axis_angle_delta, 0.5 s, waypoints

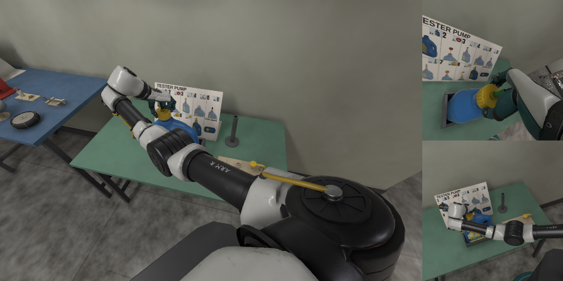R 642 -221 328, 0 -1 -100, 9 -100 1, 53, tips 16 10 124, 24 78 126, 6 78 126, -11 42 56, -22 42 51. Base. Head -36 49. Camera 61 -49 804, 52 -39 -76, -59 -81 1

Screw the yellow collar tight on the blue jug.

position: 0.1 0.1 0.1; rotation: 0.59 0.34 0.73 0.2; gripper: 6.2; thumb: 0.0 -0.6 0.0; index: 0.0 0.7 0.0; middle: 0.0 0.7 0.0; ring: 0.0 0.0 0.0; little: 0.0 0.0 0.0
base: 0.0 0.0 0.0
